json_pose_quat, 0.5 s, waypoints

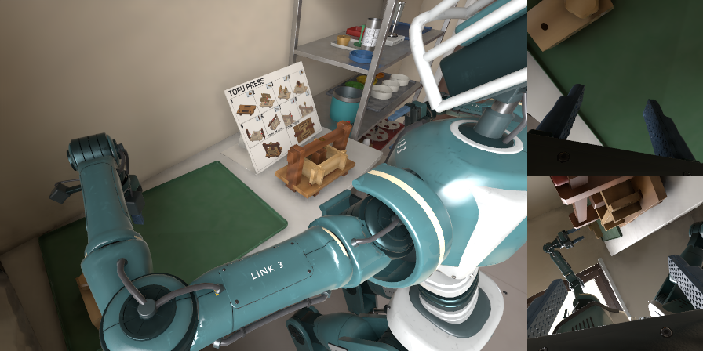R 307 -315 976, 15 94 -32, -20 -29 -94, 110. L 401 511 966, 1 -1 -100, 77 -63 1, 65. Base. Camera -54 525 1448, 59 -48 -64, -61 -79 3
{"right": {"position": [0.307, -0.315, 0.976], "rotation": [0.585, -0.802, 0.125, -0.003], "gripper": 0.110}, "left": {"position": [0.401, 0.511, 0.966], "rotation": [0.007, 0.904, 0.427, 0.001], "gripper": 0.065}, "base": [0.000, 0.000, 0.000]}

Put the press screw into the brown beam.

{"left": {"position": [0.410, 0.619, 0.920], "rotation": [-0.001, 0.855, 0.518, -0.003]}}
